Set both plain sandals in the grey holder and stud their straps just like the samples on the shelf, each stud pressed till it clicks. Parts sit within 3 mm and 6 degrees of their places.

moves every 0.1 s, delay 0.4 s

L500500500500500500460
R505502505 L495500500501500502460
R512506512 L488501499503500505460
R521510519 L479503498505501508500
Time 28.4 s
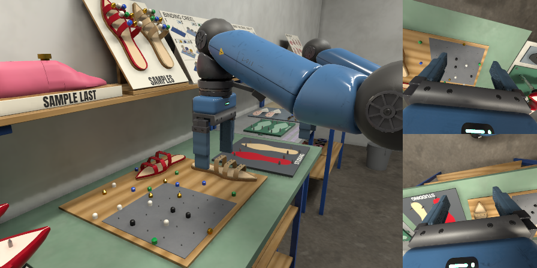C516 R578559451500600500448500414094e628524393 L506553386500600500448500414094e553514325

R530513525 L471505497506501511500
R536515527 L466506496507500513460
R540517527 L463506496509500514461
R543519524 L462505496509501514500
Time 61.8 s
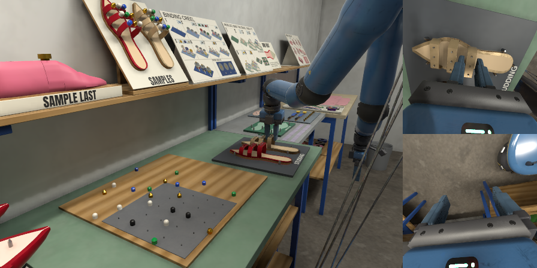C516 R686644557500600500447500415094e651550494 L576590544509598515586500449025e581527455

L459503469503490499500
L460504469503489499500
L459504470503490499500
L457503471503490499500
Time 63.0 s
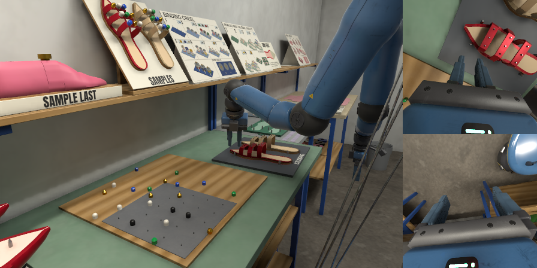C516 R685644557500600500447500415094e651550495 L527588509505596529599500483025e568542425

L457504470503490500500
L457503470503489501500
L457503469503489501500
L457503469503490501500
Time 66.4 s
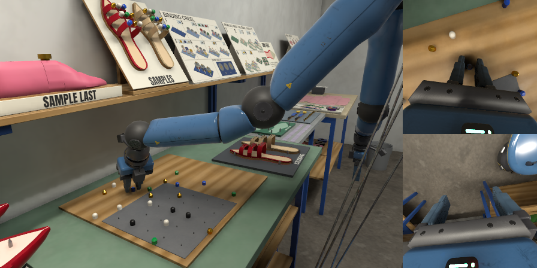C516 R685644557500600500447500415094e651550494 L444602450475587543587500549025e534530407

L505486504
L515482510500501500500
L530485517500505500500
L542490523500509500500
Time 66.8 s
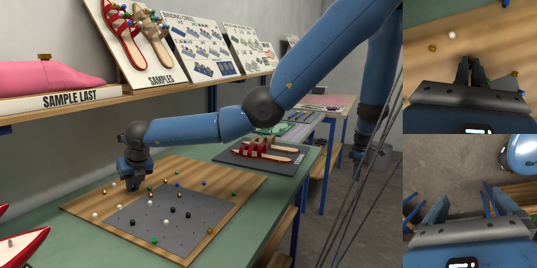C516 R685644557500600500447500415094e651550494 L444602450475587543587500549012e535531407

L546493525500511500500
L548494527501513499500
L548494528501514499500
L548493528500514500500
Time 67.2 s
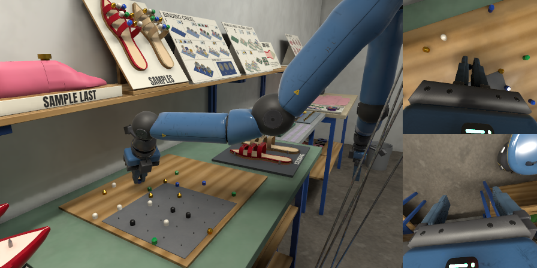C516 R685644557500600500447500415094e651550494 L454596455477587544589501545012e546538408

L549492528500514500500
L549492528500514499500
L547492527501513499500
L547492526501513499500
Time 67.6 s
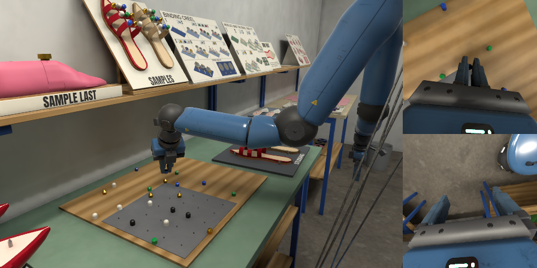C516 R685644557500600500447500415094e651550494 L474593467486587548596501528012e558543408

L547493525500514499500
L547494526500514500500
L546494526500514500500
L547494526500514499500
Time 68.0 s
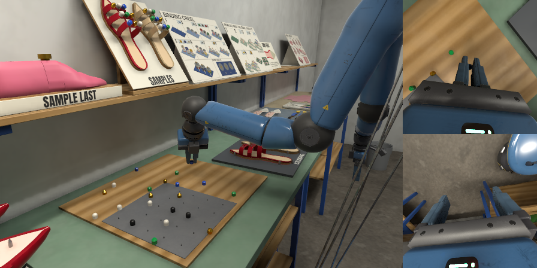C516 R686644557500600500447500415094e651550494 L498589480497587550600500506012e567546409

L548493527501513499500
L547492527501513500500
L546492527500514500500
L545493527500514499500
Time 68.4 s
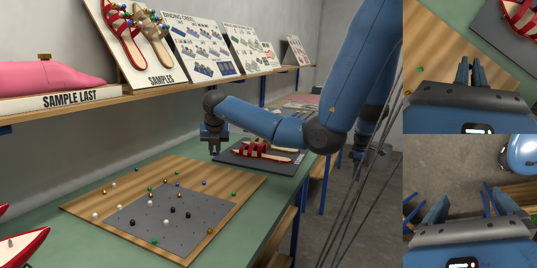C516 R685644557500600500447500415094e651550494 L516586490506587549599501487012e573547410

L545494527500513499500
L544495524500512500500
L541495521501511500500
L532499516501508499500
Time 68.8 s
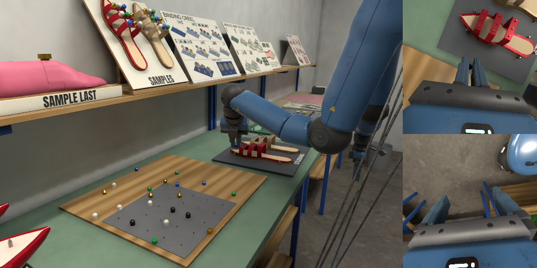C516 R686644557500600500447500415094e651550494 L537583502516587547594501467012e576547413

L519506510
L509508505
L503504501500500500500
hold
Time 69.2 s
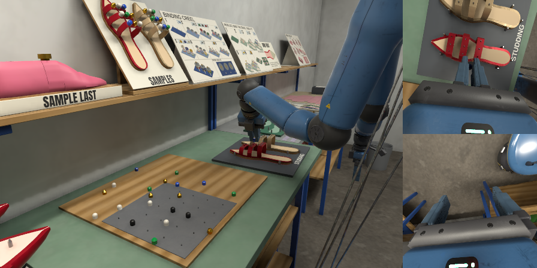C516 R686644557500600500447500415094e651550494 L555581512524587544587501451012e578547417

hold
hold
L499503501
L499506501
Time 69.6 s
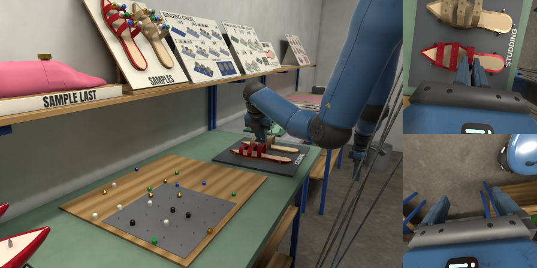C516 R685644557500600500447500415094e651550494 L559584513525587543586500450012e579547417

L500507501
L500506500
L500505499
L500505500
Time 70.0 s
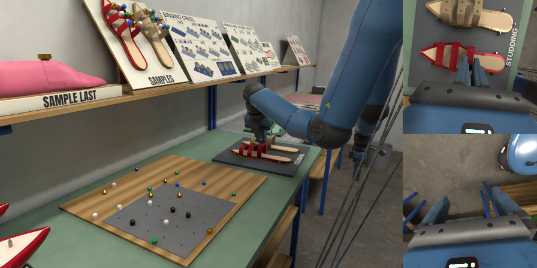C516 R686644557500600500447500415094e651550494 L559585514525587543586500450012e578547417

hold
hold
L500501500
L499500500
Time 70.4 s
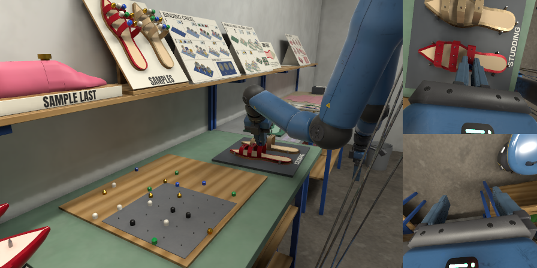C516 R686644557500600500447500415094e651549494 L559587514525587543586500450012e579547417

L499499499
hold
hold
hold
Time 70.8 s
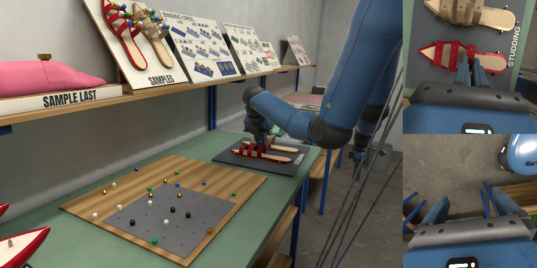C516 R686644557500600500447500415094e651550495 L559587514525587543586500450012e579547417

hold
hold
L500499500
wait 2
L500499500500500500515
L500499500500500500513
L500499500
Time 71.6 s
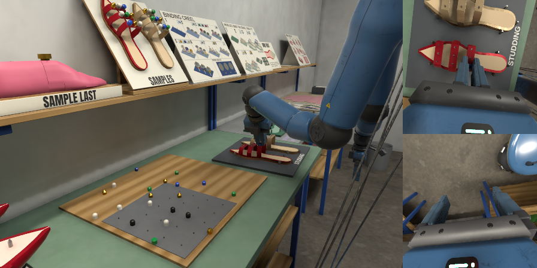C516 R685644557500600500447500415094e651550494 L558587513525587543586500450012e579547417

hold
hold
hold
L498495498
L494487494
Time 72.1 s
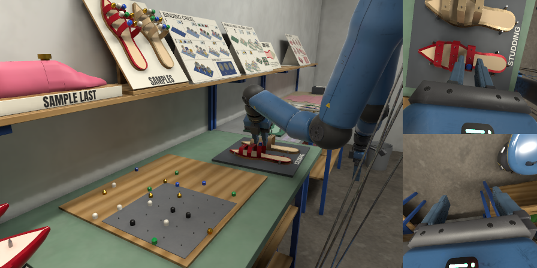C516 R685644557500600500447500415094e651550494 L558586513525587543586500450025e579547417

L486486485500498500500
L475494474499494501500
L468502466497490501500
L465505462496487501500
L465506460496486502500
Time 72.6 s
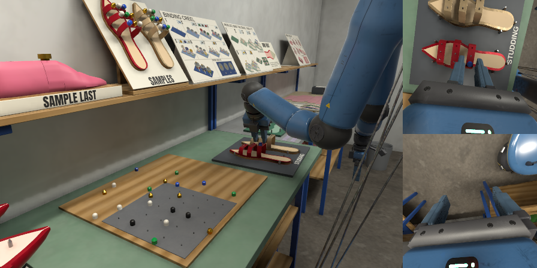C516 R686644557500600500447500415094e651550494 L554582509524587544588500452025e578547416

L466505459496485502500
L467505457496485501500
L469506455495485501500
L470507454495485501500
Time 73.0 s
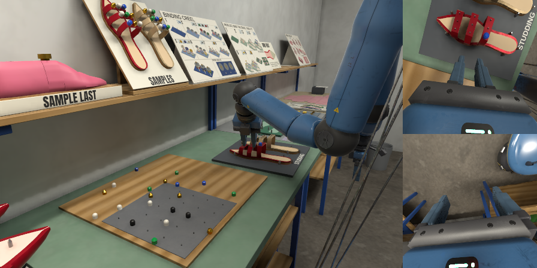C516 R685644557500600500447500415094e651550494 L540584494515589543594500467025e580549408

L471507453495485501500
L473507452495484501500
L475507451495484500500
L478508450495485500500
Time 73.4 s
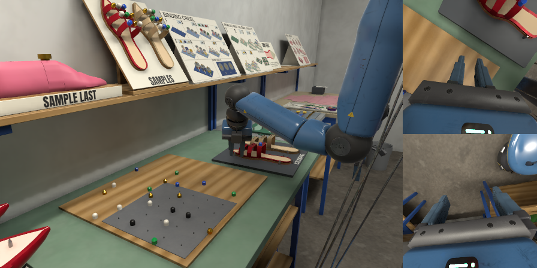C516 R686644557500600500447500415094e651550495 L525586472503592539600500492025e583550401

L479508449495485500500
L481507449495485499500
L483506448495485499500
L485507448495484499500
